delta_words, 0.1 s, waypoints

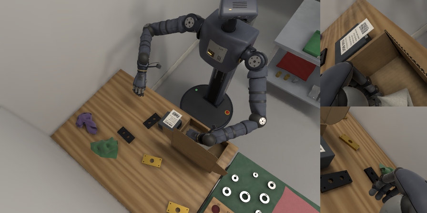R -170 1213 714, -4 99 -17, -23 -17 -96, 35, tips 15 22 124, 21 72 125, 4 72 125, -13 72 122, -28 74 109. L 144 1348 436, 0 100 0, 78 0 -62, 0, tips 13 -40 124, 21 -51 126, 3 -52 126, -13 -47 122, -27 -49 110. Base. Camera 1386, -4 89 44, 100 5 0

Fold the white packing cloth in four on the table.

R right 1 down 1 tipaway 1 open 1t500499500i500501500m500500500r500500500l500499501 L left 4 down 2 away 1 ccw 1t506469485i498519491m502509496r500499500l500499500 B500500500
